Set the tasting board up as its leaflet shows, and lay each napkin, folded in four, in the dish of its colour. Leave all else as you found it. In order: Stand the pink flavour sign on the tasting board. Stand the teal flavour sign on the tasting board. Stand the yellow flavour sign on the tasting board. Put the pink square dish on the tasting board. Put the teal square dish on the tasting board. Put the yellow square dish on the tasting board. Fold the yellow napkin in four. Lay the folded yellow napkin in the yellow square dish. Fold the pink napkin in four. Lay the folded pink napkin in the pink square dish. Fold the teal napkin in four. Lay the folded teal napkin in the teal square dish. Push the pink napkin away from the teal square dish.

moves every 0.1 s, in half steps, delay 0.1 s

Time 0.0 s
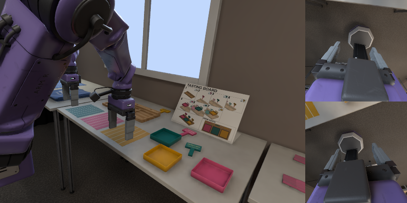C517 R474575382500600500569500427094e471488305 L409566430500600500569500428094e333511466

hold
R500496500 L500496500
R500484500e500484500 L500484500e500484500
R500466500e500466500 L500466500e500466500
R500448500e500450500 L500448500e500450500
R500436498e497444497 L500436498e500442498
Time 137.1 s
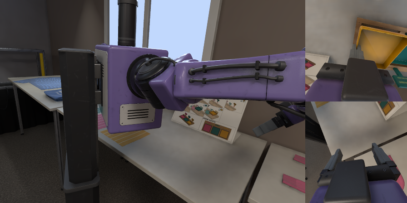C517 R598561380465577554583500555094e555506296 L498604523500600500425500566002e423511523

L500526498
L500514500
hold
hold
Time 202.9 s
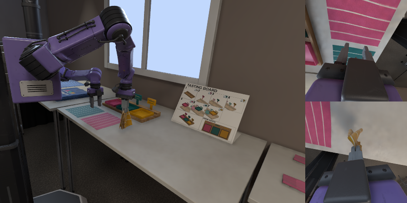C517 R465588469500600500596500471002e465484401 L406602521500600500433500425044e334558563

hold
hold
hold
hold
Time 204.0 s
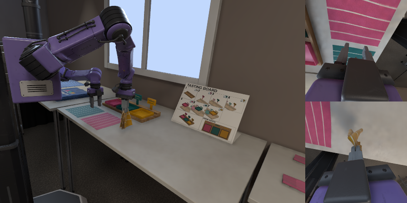C517 R465588469500600500596500471002e465484401 L406602521500600500433500425044e334558563

R506500519502490498500
R510500527503486495500
R513498540505480495500
R515496550505476493500
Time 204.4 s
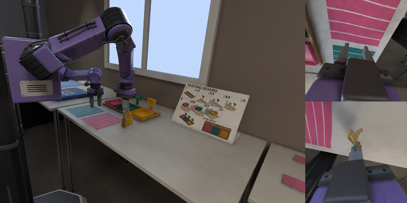C517 R465588472501600501597499476002e465485403 L406602521500600500433500425044e334558563

R517494560504470491500
R520494567506466491500e506522536
R522496575508460488500e506528538
R523498579508458488500
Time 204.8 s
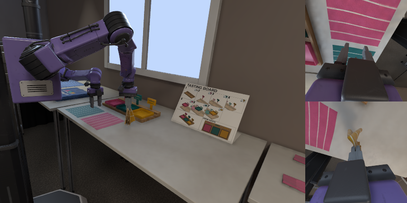C517 R468587481505600504600495492002e465487409 L406602522500600500433500425044e334558563

R523498581508458488500
R524496583508460488500
R527494586509460486500
R529496588509460484500
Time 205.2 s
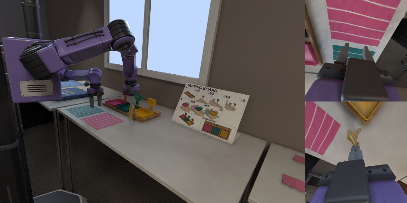C517 R472587493510599509599489513002e466492416 L407602521500600500433500425044e334558563

R531496589508458482500e494538548
R531500589506460482500e494542548
R529504590506460482500
R529508590508462480500
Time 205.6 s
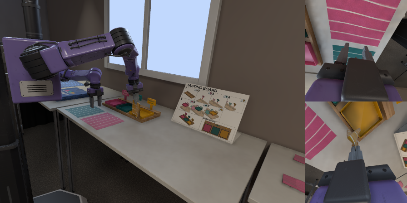C517 R478586510516597516590479538002e465498425 L406602521500600500433500425044e334558563

R531510587508462478500 L500500500
R532508585508464478500
R531504579506468480500
R528502572506472482500
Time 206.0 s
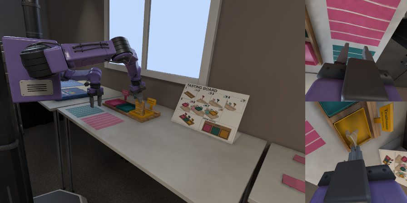C517 R483587523522595523578469554002e462505434 L406602522500600500433500425044e334557563

R523502561505476487500
R518502547506480489500
R513502534504486491500
R509502523503490493500
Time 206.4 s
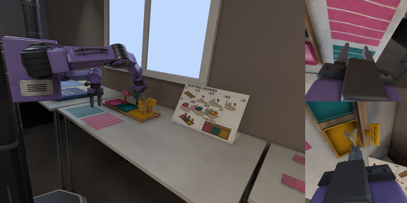C517 R488588536526592530564460566002e458512441 L407602522500600500433500425044e334557563

R505500513
hold
hold
hold
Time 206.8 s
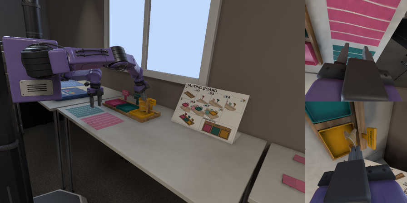C517 R489588539527591532560458568002e457514443 L407602522500600500433500425044e334557563

hold
hold
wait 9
R501500504
R504500507
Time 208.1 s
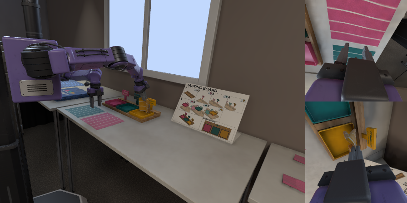C517 R489588539528591532560458568002e457514443 L407602522500600500433500425044e334557563

R508502517
R511506522
R514510526
R518514525
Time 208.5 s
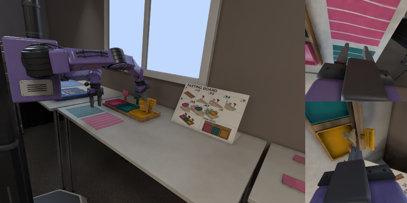C517 R490589541527591532560458568002e455516446 L407602522500600500433500425044e334557563

R514522517
R508528509
R497530495502500498500
R489526486e524498479
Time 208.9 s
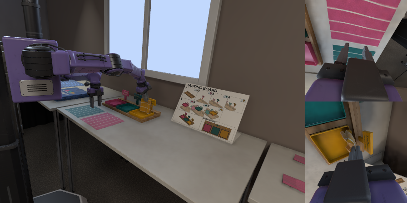C517 R492592545527591532560458568002e450522450 L407602522500600500433500425044e334557563

R483520477502500498500 Le502504500
R480516474e532482469
R482512473502500500500
R480518474504500499500
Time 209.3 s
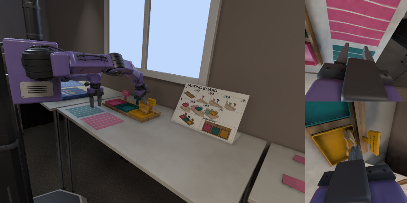C517 R490596542529590533559457568002e454520447 L407602522500600500433500425044e334558563

R480518476
R479520478502498498500
R481518479502498498500
R480518484502500498500
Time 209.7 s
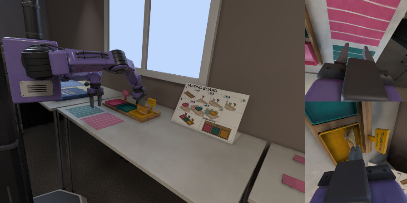C517 R487599538529589534559455567002e458517443 L407602522500600500433500425044e334558563

R486514484502500498500
R489510488
hold
R497502497
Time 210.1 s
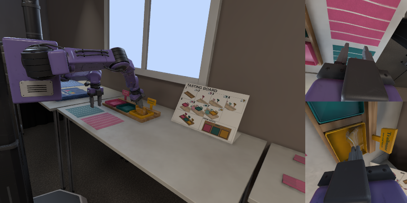C517 R484602535531588535558453567002e459515441 L407602522500600500433500425044e334558563

hold
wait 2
R498502498
R495504495
R492506490
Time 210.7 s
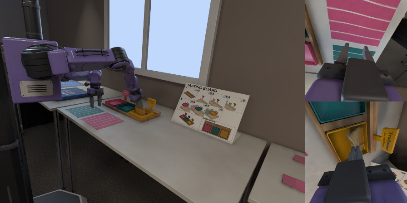C517 R484602534531588535558453567002e459515441 L407602522500600500433500425044e334558563

R488508484498500502500
R486510483
R484514481497500503500
R484514481497500503500
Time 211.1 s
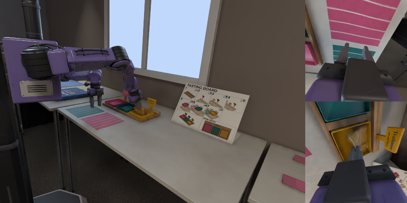C517 R481604532530589535558454567002e459514440 L407602522500600500433500425044e334558563

R481514479495500503500e507502492
R484514481495500505500
R483518479493500506500
R486518483493500506500
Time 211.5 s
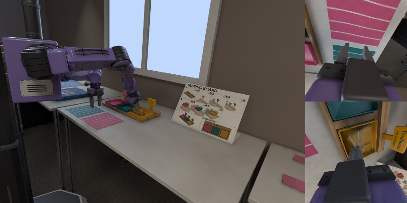C517 R478606529528591532559458568002e460514439 L407602522500600500433500425044e334558563

R486516483493500506500
R489512488
R492508490497500503500
hold
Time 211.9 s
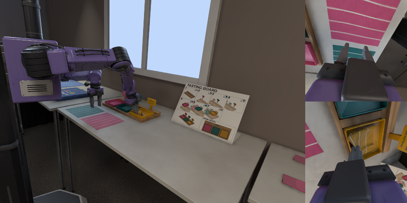C517 R476609526525592529561462570002e461515439 L407602522500600500433500425044e334558563

hold
hold
R500500500
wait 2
R503494503
R506488507
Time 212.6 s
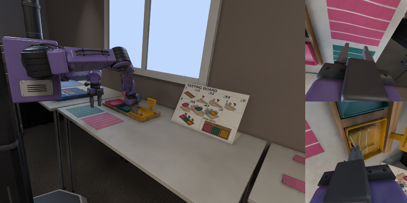C517 R476609525525593528561462570002e461515438 L407602522500600500433500425044e334558563

R511476512
R514466516502500500500
R516458517503500497500
R516454519
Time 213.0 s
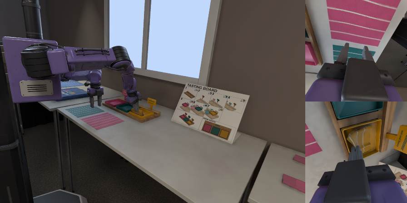C517 R478605528525592529561462570002e461514439 L407602522500600500433500425044e334558563

R517454521503500497500
R520454524
R525458530503500497500e495502507
R527464533e492510510
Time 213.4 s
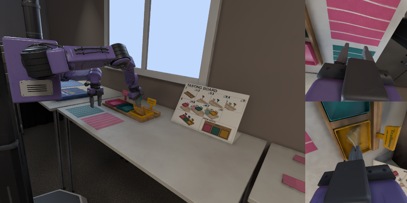C517 R481598531526592530560460569002e460511439 L407602522500600500433500425044e334558563

R530474537503500495500e487518517
R533480540505500495500
R533482542
R535482542505500497500
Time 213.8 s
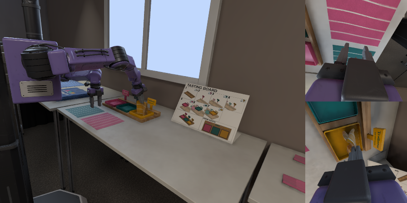C517 R485593537528591532560458568002e458514442 L407602522500600500433500425044e334558563

R533490540505500497500
R532498536
R522506528
R514510519
